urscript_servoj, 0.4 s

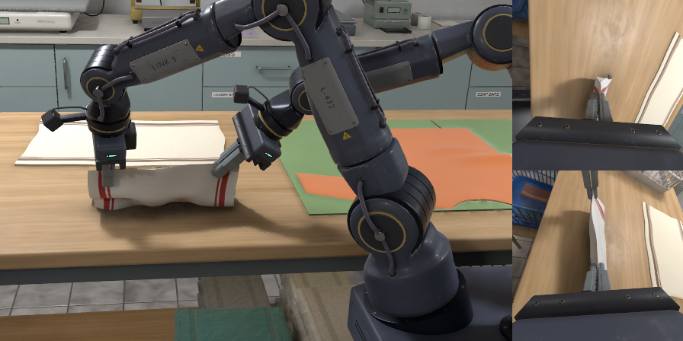R joints -58 65 15 65 -35 28 -19, 338 430 965, 24 65 -72, 91 12 41, 2. L joints 56 10 -9 87 17 53 22, 314 625 962, 40 5 -91, 91 12 41, 2. Torso joints 453. Camera -836 556 1420, 92 -15 -36, -15 -99 4
servoj([-1.0157, 1.1339, 0.2608, 1.1387, -0.6100, 0.4967, -0.3319]) # right
rq_move(250) # right
servoj([0.9827, 0.1710, -0.1508, 1.5263, 0.2968, 0.9259, 0.3860]) # left
rq_move(250) # left
set_torso([0.453])

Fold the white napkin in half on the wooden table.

servoj([-1.4025, 1.1547, -0.2365, 1.3746, -0.7539, 0.1389, 0.0797]) # right
rq_move(255) # right
servoj([1.2227, 0.1870, -0.1254, 1.7467, 0.8127, 0.8080, -0.2145]) # left
rq_move(255) # left
